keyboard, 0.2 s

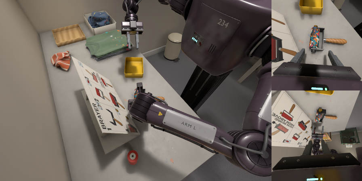R -7 404 573, 8 59 -80, 98 8 16, 30. L 31 592 341, 3 82 57, 100 0 -5, 82. Camera 669, 1 81 58, 100 -1 0

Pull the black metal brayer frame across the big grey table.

R> d16 f7 s29 i2 e8 l18
